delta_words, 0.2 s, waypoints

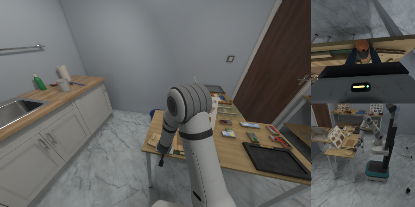R 68 711 440, 9 90 43, -98 0 21, 41. Base. Camera 1531, 0 55 83, 100 0 0

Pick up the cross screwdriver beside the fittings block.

R near 1 tipaway 3 tipright 1 B500500500
